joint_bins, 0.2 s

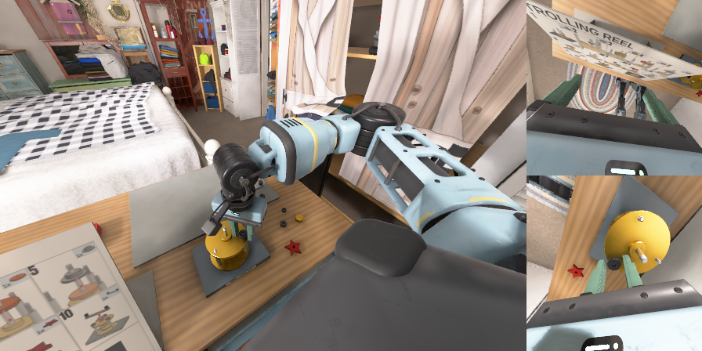R joints 122 45 -97 123 -89 85 -48, 414 -170 108, 1 0 -100, 81 59 1, 30. L joints 4 137 40 105 133 -86 40, 436 283 338, 0 0 -100, 0 -100 0, 110. Torso joints 408. Base. Head -38 39. Camera 180 -53 504, 61 -48 -63, -62 -79 0

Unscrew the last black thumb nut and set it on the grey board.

131 128 126 128 130 127 216 71 128 128 128 128 128 128 128 255 128 128 128 128 128 128
